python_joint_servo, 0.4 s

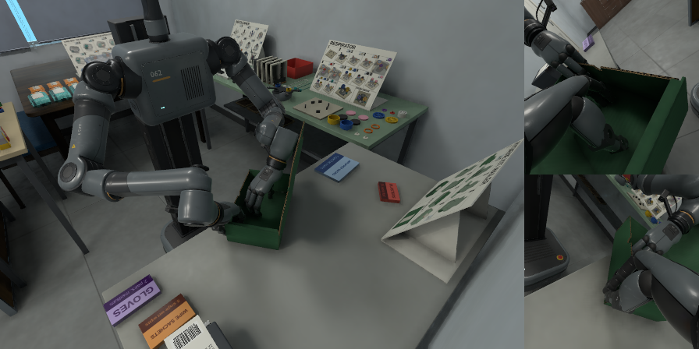R joints 37 40 -35 92 90 -88 -71, 524 -123 835, 0 0 -100, -39 92 0, 0, tips 17 41 121, 24 48 124, 6 64 124, -14 68 120. L joints 23 30 -34 109 60 -78 -35, 492 40 819, 1 2 -100, -11 99 1, 69, tips 17 -4 123, 27 -89 125, 6 -91 124, -16 -89 121. Torso joints 638. Base. Camera 1012 -360 1458, -62 48 -62, 64 77 -4
right.servo_j([0.654, 0.701, -0.613, 1.613, 1.566, -1.543, -1.236])
right.gripper.move(0.000)
right.move_thumb(0.017, 0.041, 0.121)
right.move_index(0.024, 0.048, 0.124)
right.move_middle(0.006, 0.064, 0.124)
right.move_ring(-0.014, 0.068, 0.120)
left.servo_j([0.399, 0.517, -0.591, 1.907, 1.042, -1.353, -0.618])
left.gripper.move(0.069)
left.move_thumb(0.017, -0.004, 0.123)
left.move_index(0.027, -0.089, 0.125)
left.move_middle(0.006, -0.091, 0.124)
left.move_ring(-0.016, -0.089, 0.121)
torso.move(0.638)
base.move(0.000, 0.000, 0.000)

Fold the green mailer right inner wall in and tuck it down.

right.servo_j([0.657, 0.706, -0.607, 1.612, 1.565, -1.545, -1.243])
right.move_thumb(0.021, 0.068, 0.107)
right.move_index(0.022, 0.028, 0.114)
right.move_middle(0.006, 0.053, 0.120)
right.move_ring(-0.014, 0.064, 0.119)
left.servo_j([0.406, 0.517, -0.609, 1.884, 1.031, -1.370, -0.613])
left.gripper.move(0.055)
left.move_index(0.028, -0.088, 0.125)
left.move_middle(0.006, -0.079, 0.125)
base.move(0.000, 0.000, 0.001)
